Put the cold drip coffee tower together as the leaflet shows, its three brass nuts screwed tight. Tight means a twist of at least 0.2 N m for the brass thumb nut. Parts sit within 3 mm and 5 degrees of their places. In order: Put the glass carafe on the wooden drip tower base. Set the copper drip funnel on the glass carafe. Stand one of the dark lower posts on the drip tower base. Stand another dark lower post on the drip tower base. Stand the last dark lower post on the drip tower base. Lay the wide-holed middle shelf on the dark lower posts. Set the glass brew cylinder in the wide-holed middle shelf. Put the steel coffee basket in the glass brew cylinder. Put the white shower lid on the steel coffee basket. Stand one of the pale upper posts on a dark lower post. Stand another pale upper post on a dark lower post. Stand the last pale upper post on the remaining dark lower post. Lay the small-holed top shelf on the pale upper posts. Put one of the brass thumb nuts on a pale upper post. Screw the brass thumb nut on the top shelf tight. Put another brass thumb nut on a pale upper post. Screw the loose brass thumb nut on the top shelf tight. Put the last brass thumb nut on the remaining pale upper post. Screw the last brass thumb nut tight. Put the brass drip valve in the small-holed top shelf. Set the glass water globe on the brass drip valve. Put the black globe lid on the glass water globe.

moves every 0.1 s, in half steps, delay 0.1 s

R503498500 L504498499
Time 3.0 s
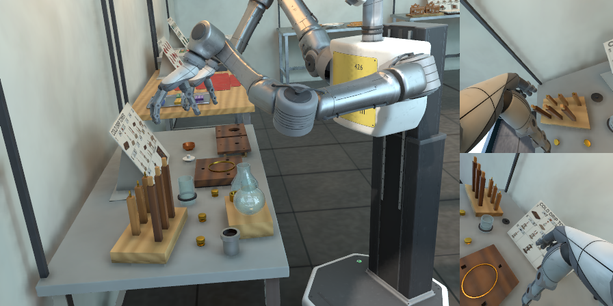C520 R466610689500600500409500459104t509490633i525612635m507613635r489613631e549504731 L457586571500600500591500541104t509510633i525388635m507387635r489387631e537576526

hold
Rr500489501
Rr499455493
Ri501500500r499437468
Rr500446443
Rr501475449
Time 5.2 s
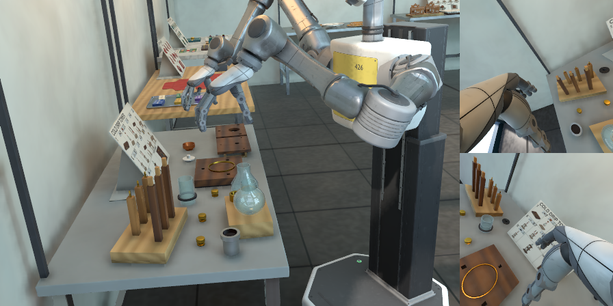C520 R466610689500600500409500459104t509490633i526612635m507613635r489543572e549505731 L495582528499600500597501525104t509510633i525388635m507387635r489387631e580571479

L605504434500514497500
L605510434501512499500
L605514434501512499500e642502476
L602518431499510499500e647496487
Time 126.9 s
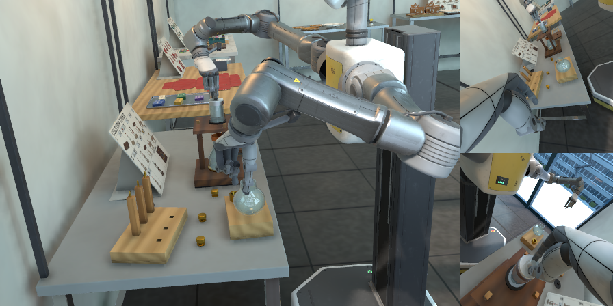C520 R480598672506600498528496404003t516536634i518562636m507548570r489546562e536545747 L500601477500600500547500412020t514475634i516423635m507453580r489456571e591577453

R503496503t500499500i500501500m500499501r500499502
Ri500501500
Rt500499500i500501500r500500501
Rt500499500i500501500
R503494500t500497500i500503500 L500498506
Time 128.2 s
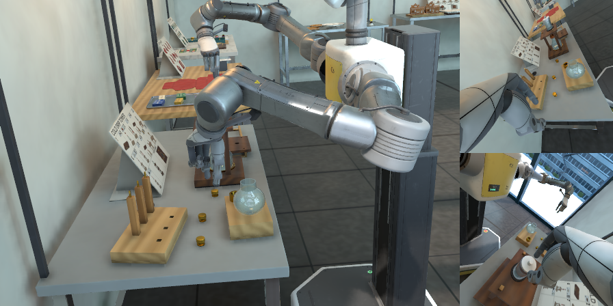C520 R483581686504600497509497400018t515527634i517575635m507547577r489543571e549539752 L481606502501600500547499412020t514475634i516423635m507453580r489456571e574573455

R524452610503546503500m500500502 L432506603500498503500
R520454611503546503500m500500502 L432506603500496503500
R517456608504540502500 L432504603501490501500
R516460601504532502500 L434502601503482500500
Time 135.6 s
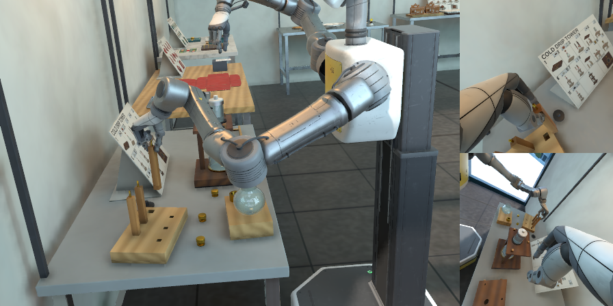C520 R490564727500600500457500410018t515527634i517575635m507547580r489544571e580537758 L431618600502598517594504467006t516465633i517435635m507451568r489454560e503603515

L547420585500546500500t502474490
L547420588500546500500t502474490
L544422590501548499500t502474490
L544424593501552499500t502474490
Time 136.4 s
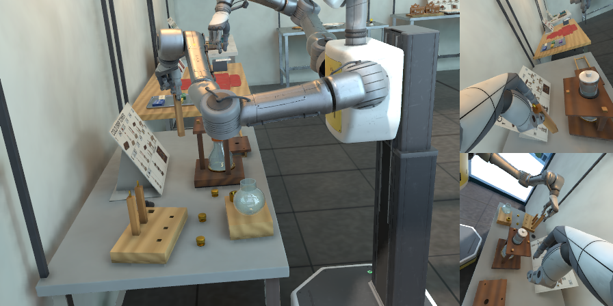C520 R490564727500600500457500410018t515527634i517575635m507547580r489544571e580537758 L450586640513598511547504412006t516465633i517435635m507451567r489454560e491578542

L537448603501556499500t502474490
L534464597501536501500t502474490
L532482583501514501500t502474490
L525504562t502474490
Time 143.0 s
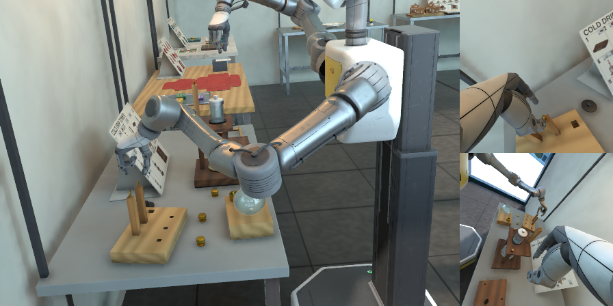C520 R490564727500600500457500410018t515527634i517575635m507547580r489544571e580537758 L422626569497598517600504492021t514476634i516423635m507453579r489456571e511604500

L501502499
L501516499
L501532499499500499500
L501540499
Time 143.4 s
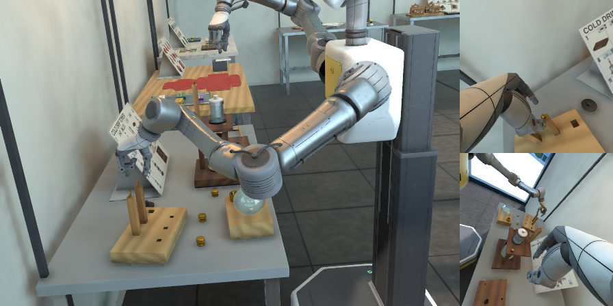C520 R490564727500600500457500410018t515527634i517575635m507547580r489544571e580537758 L421629570497598517600504492021t514476634i516423635m507453579r489456571e512605500

L501540499
L503538497
L503530497
L501522499
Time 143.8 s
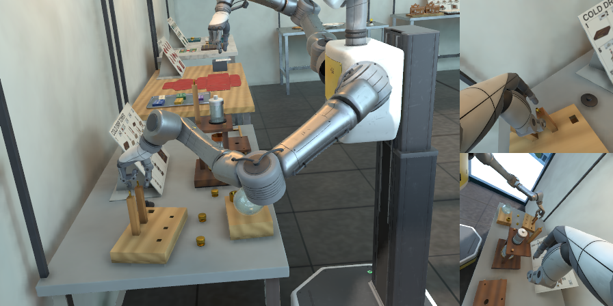C520 R490564727500600500457500410018t515527634i517575635m507547580r489544571e580537758 L421638569498599517600503492021t514476634i516423635m507453579r489456571e513609501

L503516500
L503508500
hold
hold
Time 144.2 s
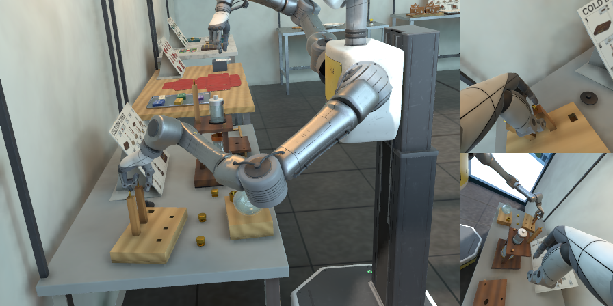C520 R490564727500600500457500410018t515527634i517575635m507547580r489544571e580537758 L421641570498599517600503492021t514476634i516423635m507453579r489456571e514611502

L502500496i500501500
L502502496t500496500i500505500
L503502497
Li500505500
Lt500497500i500505500
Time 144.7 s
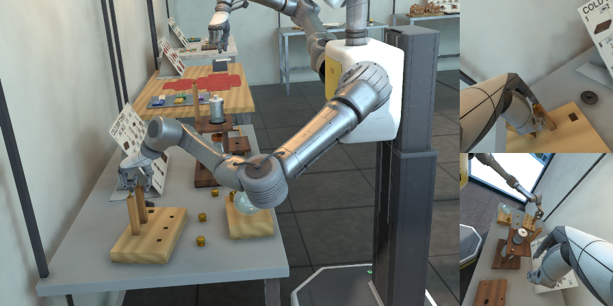C520 R490564727500600500457500410018t515527634i517575635m507547580r489544571e580537758 L421642569498599517600504492016t515472634i516427635m507453579r489456571e514612502

Li500505500
Lt500497501i500505500
Lt500497500i500505500
Lt501496500i501505500
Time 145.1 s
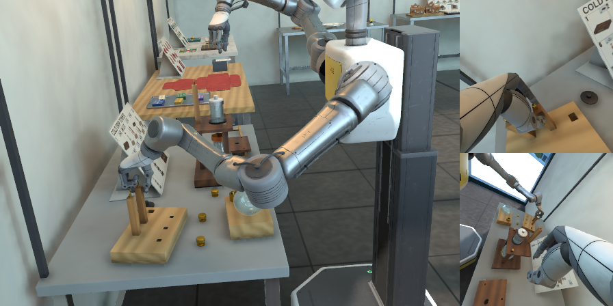C520 R490564727500600500457500410018t515527634i517575635m507547580r489544571e580537758 L421642569498599517600504492011t515470634i517432636m507453580r489456571e514612502

Lt501495500i501505500
Lt500496499i501505498
Lt501486496i502515495m500500498r500500498
L503494497t502476491i504524489m500500496r500500497
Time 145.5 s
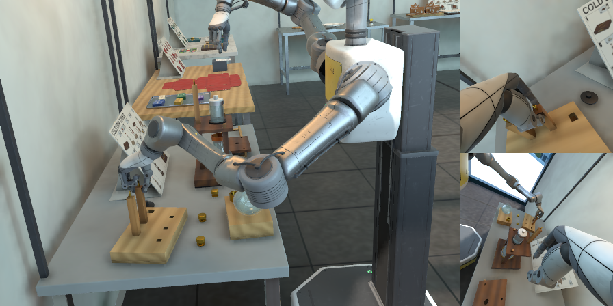C520 R490564727500600500457500410018t515527634i517575635m507547580r489544571e580537758 L421641569498599517600504492007t515468634i517435636m507453580r489456571e514612502

L503490497t503472489i505526488r500500497
L501480499t503472489i505527488m500500497r500500497
L501472499t503472489m500500497r500500497
L501464499t503473489m500500497r500500497
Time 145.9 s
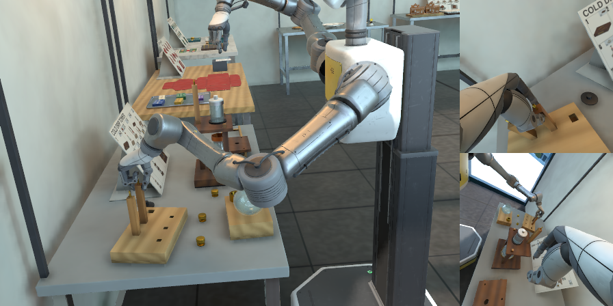C520 R490564727500600500457500410018t515527634i517575635m507547580r489544571e580537758 L421639569498599517600504492005t516466634i517436635m507453576r489456567e514611501

L501462499t503473490m500500497r500500497
L503464497t503473490m500500497r500499497
L503470497t503473490m500500497r500499497
L501482499t503473490m500500497r500499497
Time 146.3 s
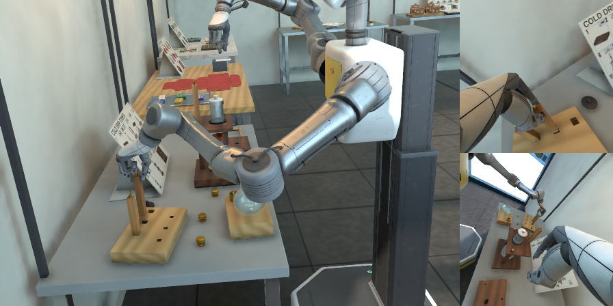C520 R490564727500600500457500410018t515527634i517575635m507547580r489544571e580537758 L421632569498599517600504492005t516466634i518436635m507453572r489456563e512607501

L501492499t503473490m500500497r500499498
Lt503473490m500499498
Lt503473490m500499498r500498499
R504500499 L504496502t503473490e497492500
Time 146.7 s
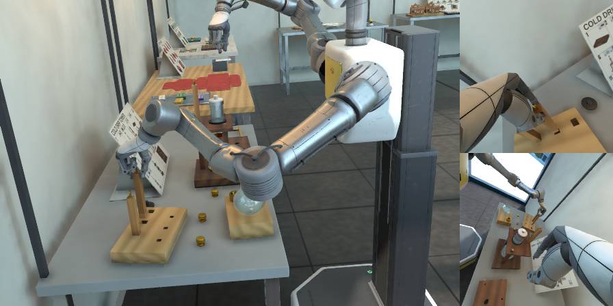C520 R490564727500600500457500410018t515527634i517575635m507547580r489544571e580537758 L421630569498599517600504492005t516466634i518436635m507452568r489454561e512606501

R517514509 L512484510t503473490
R529530519 L523468525500502500500t503473490
R542542529 L534452542500506500500t503473490
R550550538 L544442555500510500500t503473490
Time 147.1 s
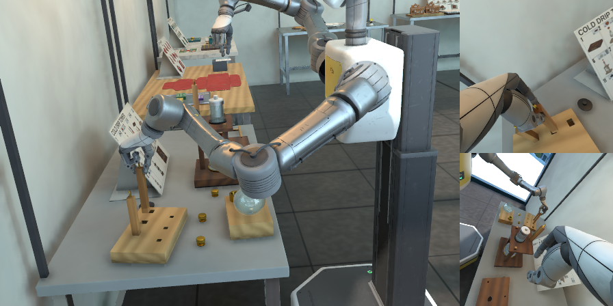C520 R493568730500600500457500410018t515527634i517575635m507547580r489544571e584538758 L425626573498599517599504490006t516466634i518436635m507452568r489453560e511604501

R557562543e557508499 L552434564501514499500t503473490
R560568546e558510497 L557428572501516499500t503473490
R557566545 L560426578500516500500t503473490
R553562544 L560424581500516500500t503473490
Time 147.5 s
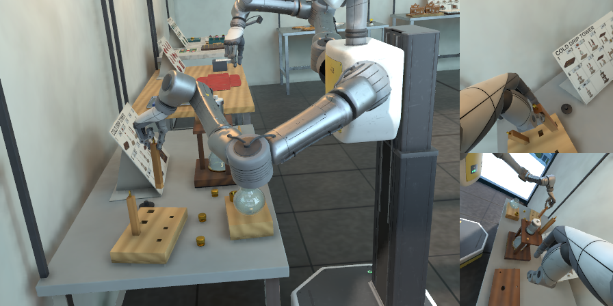C520 R505583740500600500457500410018t515527634i517575635m507547580r489544571e597539758 L436612588499598517598504481006t516466634i518436635m507452568r489453560e507599504

R544554538 L560424581500516497500t503473490
R536542529 L560424581500518497500t503473490
R522524518 L560424581500518500500t503473490
L560424581500518500500t503473490
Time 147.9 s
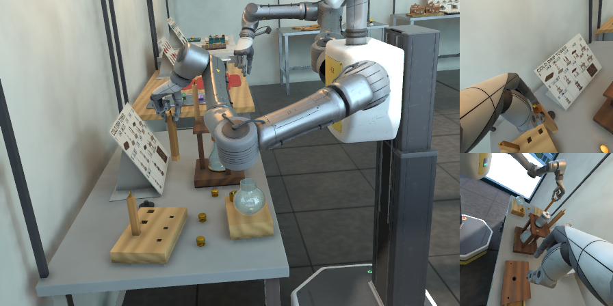C520 R514594748500600500457500410018t515527634i517575635m507547580r489544571e606539756 L448596606502599517595504469006t516466634i518436635m507452568r489453560e500591514

L560426581501520499500t503473490
L559428582501522499500t504473490
L557428584500524500500t504473490
L556428585500526500500t504473490
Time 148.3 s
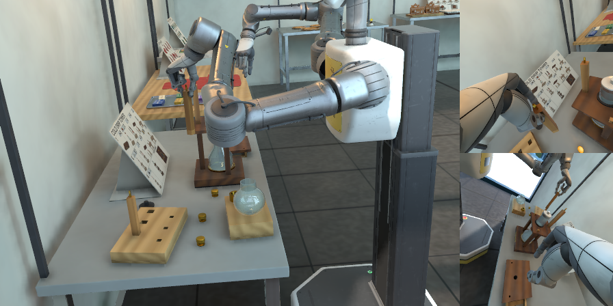C520 R514594748500600500457500410018t515527634i517575635m507547580r489544571e606539756 L461580624504599516589504455006t516466634i518436635m507452568r489453560e494581527

L556428588501530499500t504473490
L554432589501532499500t504473490
L550436593500536500500t504473490
L548442598501542501500t504473490
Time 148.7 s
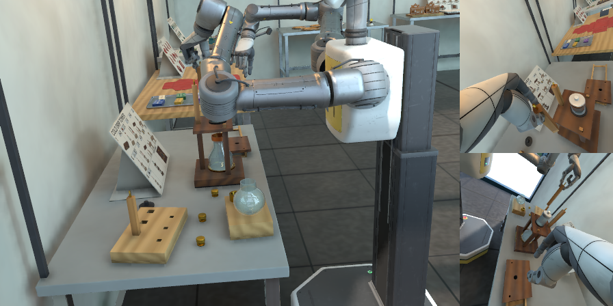C520 R514594748500600500457500410018t515527634i517575635m507547580r489544571e606539756 L473566644508599514576503436006t516466634i518436635m507452568r489453560e490568544

L544450604503546500500
L538460607503548500500e510456592
L532476610501548501500e518444583
L527492607501548501500e523438571
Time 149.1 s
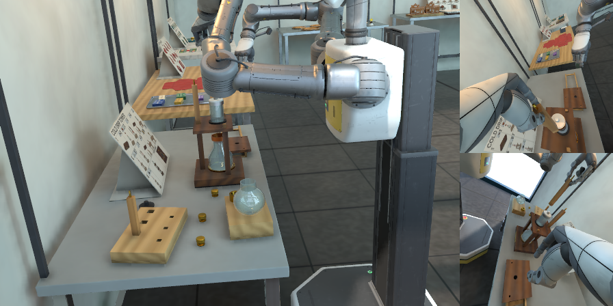C520 R514594748500600500457500410018t515527634i517575635m507547580r489544571e606539756 L482556667513599510550502413006t516466634i518436635m507452568r489453560e491558563

L519512592503542500500e522468570
L513528575506534500500e515504568
L507554557504526502500
L503570541503522500500
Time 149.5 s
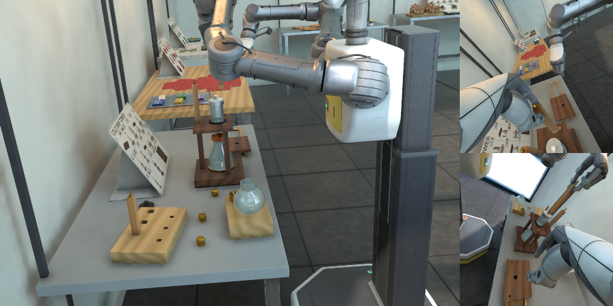C520 R514594748500600500457500410018t515527634i517575635m507547580r489544571e606539756 L486560687515599506522502402006t516466634i518436635m507452567r489453560e496550579

L502580526503516500500
L502580514501512501500
L504566504
L504548499
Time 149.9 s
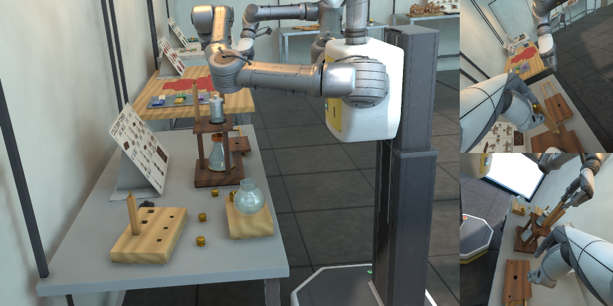C520 R514594748500600500457500410018t515527634i517575635m507547580r489544571e606539756 L486577692516599504510503401006t516466634i518436635m507452568r489453560e496560585

L502526496
hold
hold
hold
L504504499
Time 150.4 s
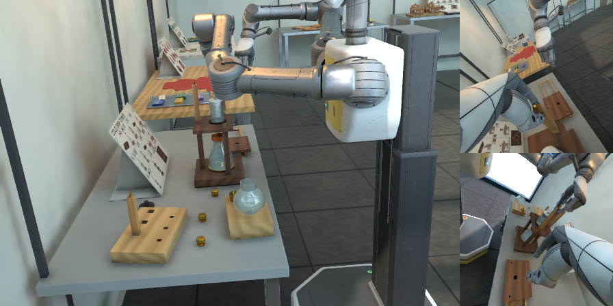C520 R514594748500600500457500410018t515527634i517575635m507547580r489544571e606539756 L486582692516599505511503401006t516466634i518436635m507452567r489453560e496565584

L504510499
L503510497500498500500
L502510496
L503512497
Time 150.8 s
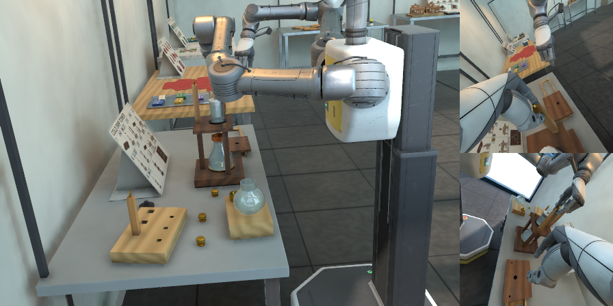C520 R514594748500600500457500410018t515527634i517575635m507547580r489544571e606539756 L486585692516599505511503401006t516466634i518436635m507452567r489453560e496566584

L503512497
L503506497
hold
hold
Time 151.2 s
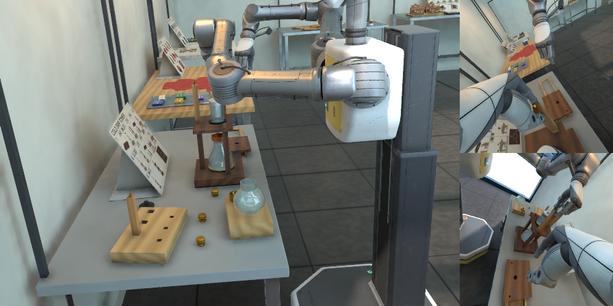C520 R514594748500600500457500410018t515527634i517575635m507547580r489544571e606539756 L486587692516599505511503401006t516466634i518436635m507452567r489453560e495568583

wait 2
L503506497501498501500
L503514497503496500500
L503510497501496499500
hold
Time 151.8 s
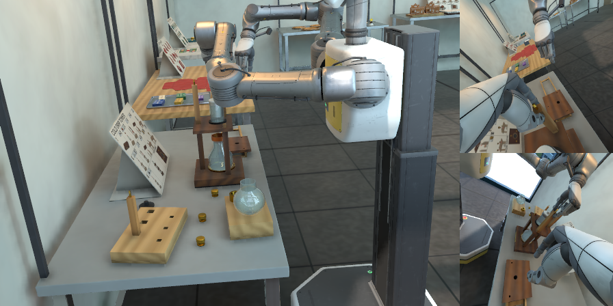C520 R514594748500600500457500410018t515527634i517575635m507547580r489544571e606539756 L486589692515599506513504401006t516466634i518436635m507452567r489453560e495570582

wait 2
L501500499t503486496i502514495
L503496497t500499500i500501500
L503496497t500501500i500499500
hold
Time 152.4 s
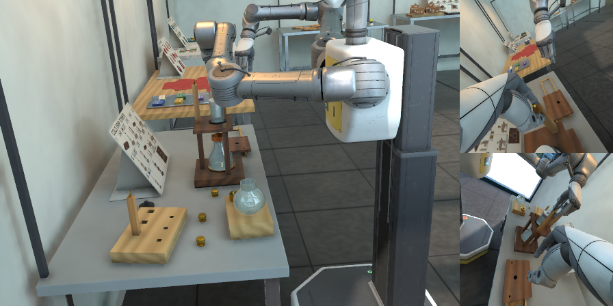C520 R514594748500600500457500410018t515527634i517575635m507547580r489544571e606539756 L486588692516599506514504401007t516467634i518436636m507452567r489453560e495570582

Lt500500499i500500499
L503494497t500501500i500499500
L503478497t499504500i499495500m500500501
L502456496t499508500i499490500m500500502r500502505
